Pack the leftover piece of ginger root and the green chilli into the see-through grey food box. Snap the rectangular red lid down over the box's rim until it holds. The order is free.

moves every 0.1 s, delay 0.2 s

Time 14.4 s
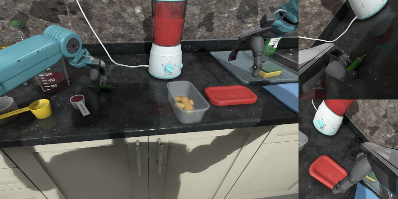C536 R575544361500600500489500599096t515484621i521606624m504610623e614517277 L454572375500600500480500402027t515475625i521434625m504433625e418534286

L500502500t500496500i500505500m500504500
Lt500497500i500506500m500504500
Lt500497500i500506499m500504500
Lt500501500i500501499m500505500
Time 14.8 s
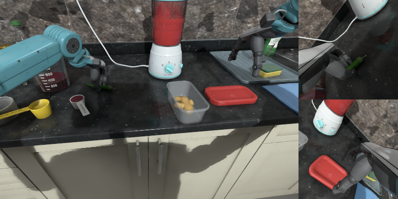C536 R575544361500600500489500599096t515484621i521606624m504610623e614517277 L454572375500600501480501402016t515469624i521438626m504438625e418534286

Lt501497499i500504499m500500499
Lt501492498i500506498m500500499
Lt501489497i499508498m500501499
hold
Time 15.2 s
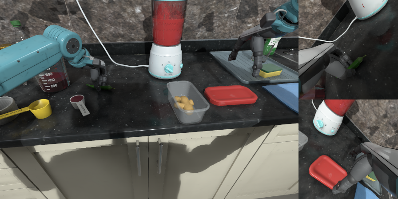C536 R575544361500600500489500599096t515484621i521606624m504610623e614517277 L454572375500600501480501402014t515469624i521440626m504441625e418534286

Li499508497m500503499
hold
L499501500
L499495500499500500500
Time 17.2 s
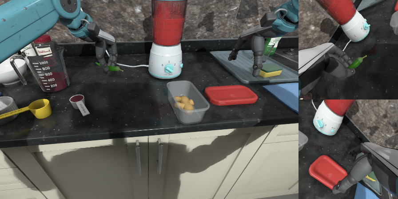C536 R575544360500600500489500599096t515484621i521607624m504610623e614517277 L470548368502600502453502412012t515467624i521441625m504440625e425523287

L551500479502523498500
L550500479501523498500
L550500479501522498500
L551500479501522498500
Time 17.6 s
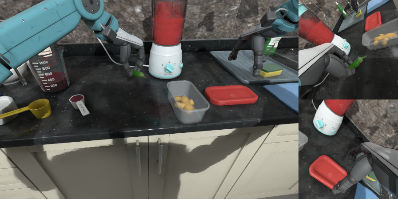C536 R575543360500600500489500599096t515484621i521607624m504610623e614517277 L495548358505600503424506436012t515467624i521441625m504440625e434525288

L550501479501522498500e535495499
L547503480501522498500e536490496
L543504482502519499500e537491495
L534509487501513499500e529497495
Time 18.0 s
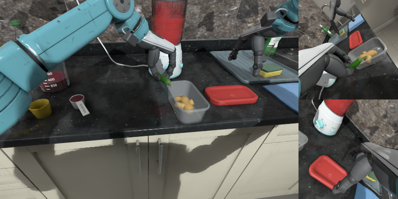C536 R575544360500600500489500599096t515484621i521607624m504610623e614517277 L516549349509600502407509464012t515467624i521441625m504440625e449523288

L523512492501508499500e517501497
L511508496
L503503498
hold
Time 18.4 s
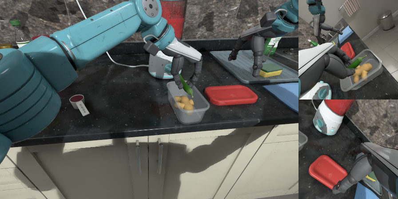C536 R575544360500600500489500599096t515484621i521607624m504610623e614517277 L529553343510599502402510482012t515467624i521441625m504440625e457523287

hold
L500506501
L500512501499500500500
L499517501
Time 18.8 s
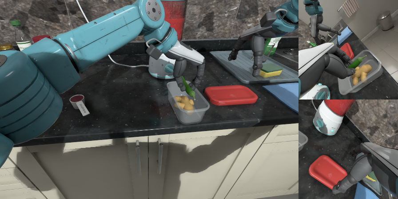C536 R575544360500600500489500599096t515484621i521607624m504610623e614517277 L530553343510599502402511482012t515467624i521441625m504440625e457523287

L500518500
L500516500
L500512500t500493498i500505499
L499507500t500498500i500502500m500501500
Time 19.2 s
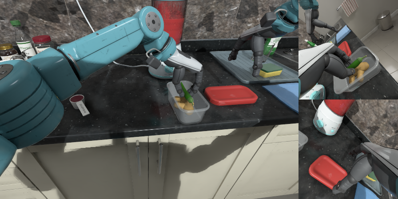C536 R575544360500600500489500599096t515484621i521607624m504610623e614517277 L530559344510599501402510482012t515467624i521441625m504440625e456527288

Lt500501500i500499500m500499500
Lt500501500m500498500
Lt500502500i500498500m500498500
Lt500502500i500498500m500497500
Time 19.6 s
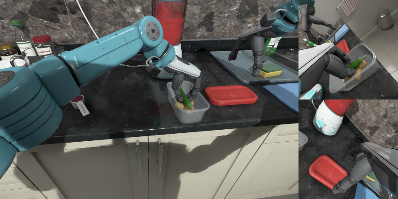C536 R575544360500600500489500599096t515484621i521607624m504610623e614517277 L530563344510599501402510482014t515469624i521440626m504439625e454529288

Lt500502500i500498500m500497500
Lm500496500
Lt500503500
Lm500496501
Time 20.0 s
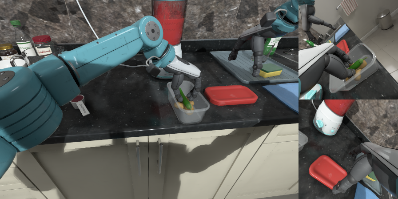C536 R575544360500600500489500599096t515484621i521607624m504610623e614517277 L530563344510599501402510482016t515469624i521438626m504439624e454529288

Lt501504500m500495501
Lt501505500
hold
Lt500506501m500494502
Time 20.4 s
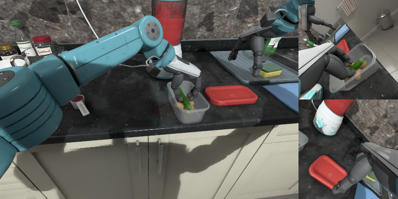C536 R575544360500600500489500599096t515484621i521608623m504610623e614517277 L529563344510599501402511482016t515469623i521437626m504438624e454529288

Lt500507501
L500499500m500493502
R500503500 L501489500t500508501m500493502
R500506501 L500476500
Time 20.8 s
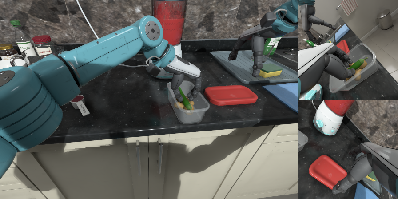C536 R575544360500600500489500599096t515484621i521608623m504610623e614517277 L530563344510599501402510482016t515469623i521437626m504438624e455529288

R500508501 L496464498t500503501m499496502
R500508500 L489459497t500497501i500498500m500502500e498475496
R499508500 L476463494t500495500m500503499e476474498
R499508501 L465471490m500503499e457480500
